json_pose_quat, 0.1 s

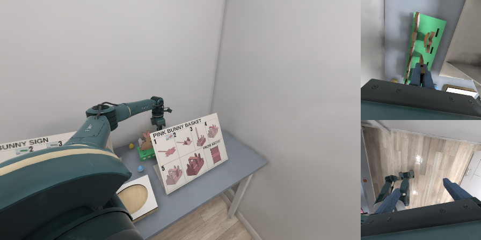R 274 -395 418, 0 0 -100, 0 -100 0, 110. L 482 573 136, 0 0 -100, -36 -93 0, 6. Base. Head 41 30. Camera 97 60 591, 65 57 -50, 66 -75 0
{"right": {"position": [0.274, -0.395, 0.418], "rotation": [0.000, 1.000, 0.000, 0.000], "gripper": 0.110}, "left": {"position": [0.482, 0.573, 0.136], "rotation": [0.002, 0.983, -0.182, -0.001], "gripper": 0.006}, "base": [0.000, 0.000, 0.000], "head": [0.722, 0.521]}

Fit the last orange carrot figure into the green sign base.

{"left": {"position": [0.482, 0.573, 0.130], "gripper": 0.000}, "head": [0.719, 0.521]}
